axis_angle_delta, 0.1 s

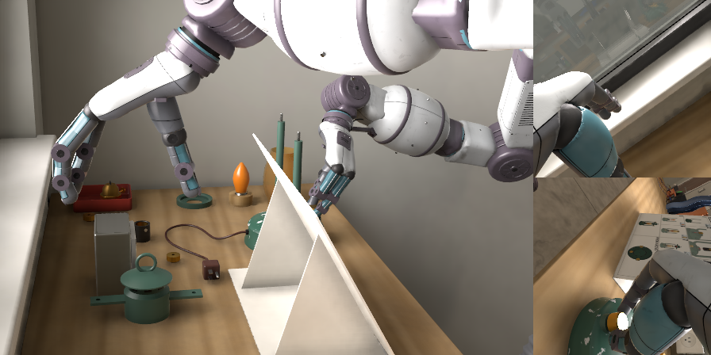R 447 -286 76, 46 3 -89, -6 100 0, 10, tips 21 37 153, 23 80 155, 9 54 83. L 783 271 309, 0 0 -100, -100 0 0, 119, tips 21 14 152, 30 -130 154, 6 -130 154. Base. Camera 724 1145 598, -11 -95 -30, -99 11 3

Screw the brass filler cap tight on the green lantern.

right position: 0.0 0.1 0.0; rotation: -0.02 -0.03 -1.00 18.9; gripper: 0.0; thumb: 0.2 2.2 -0.7; index: 0.4 -2.3 -0.8; middle: 0.0 0.0 -0.3
left position: 0.1 0.0 0.1; thumb: 0.0 0.0 0.0; index: 0.0 0.0 0.0; middle: 0.0 0.0 0.0
base: 0.0 0.0 0.0
